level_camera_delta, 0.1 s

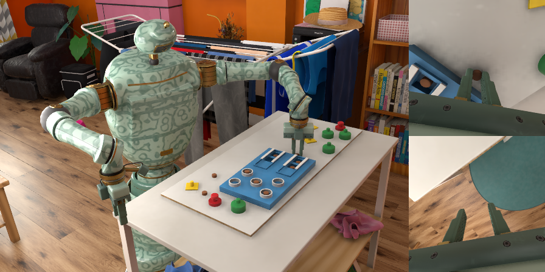R -280 680 932, 0 100 0, 50 0 -87, 41. L 320 759 1397, 0 100 0, 99 0 -16, 16. Base. Camera 786, -3 43 90, 100 6 0

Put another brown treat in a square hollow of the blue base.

R500500500 L500496500500500500484 B500500500
